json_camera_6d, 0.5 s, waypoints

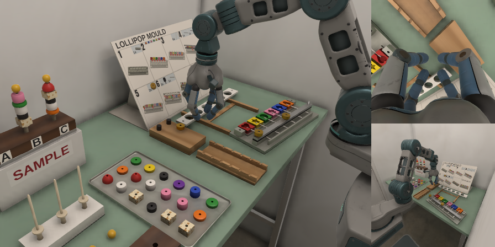R 51 -36 995, -4 85 52, -81 -33 48, 33, tips 0 -26 158, 26 0 157, 0 26 157, -26 0 157. Base. Camera 1434, 4 -85 -52
{"arm": {"position": [0.051, -0.036, 0.995], "rotation": [-0.583, 0.405, -0.704, -0.811, -0.333, 0.480], "gripper": 0.033, "thumb": [0.000, -0.026, 0.158], "index": [0.026, 0.000, 0.157], "middle": [0.000, 0.026, 0.157], "ring": [-0.026, 0.000, 0.157]}, "base": [0.000, 0.000, 0.000]}

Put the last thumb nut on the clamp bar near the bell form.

{"arm": {"position": [0.008, -0.040, 1.002], "rotation": [-0.026, 0.519, -0.854, -0.999, -0.051, 0.000], "gripper": 0.033, "thumb": [0.000, -0.026, 0.158], "index": [0.027, 0.000, 0.158], "middle": [0.000, 0.026, 0.158], "ring": [-0.026, 0.000, 0.158]}, "base": [0.000, 0.000, 0.000]}
